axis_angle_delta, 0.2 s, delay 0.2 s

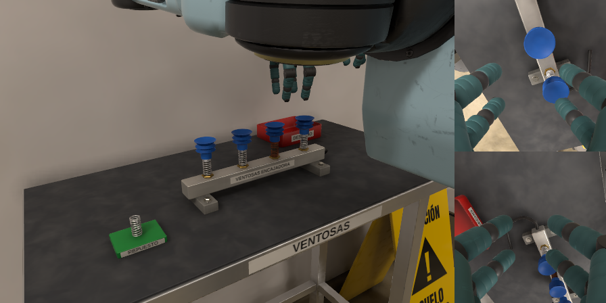R 448 -241 234, 0 0 -100, -94 34 0, 30, tips 19 -23 131, 19 23 131, -19 23 131, -19 -23 131. L 439 -43 196, 0 1 -100, 94 -34 0, 50, tips 19 33 131, 19 -33 131, -19 -33 131, -19 33 131. Base. Camera -96 381 333, 83 -43 -36, -48 -88 -5

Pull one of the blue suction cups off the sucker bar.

right position: 0.0 0.0 0.0; gripper: 3.0; thumb: 0.0 0.0 0.0; index: 0.0 0.0 0.0; middle: 0.0 0.0 0.0; ring: 0.0 0.0 0.0
left position: 1.4 0.6 -5.7; gripper: 5.0; index: 0.0 0.0 0.0; middle: 0.0 0.0 0.0; ring: 0.0 0.0 0.0
base: 0.0 0.0 0.0
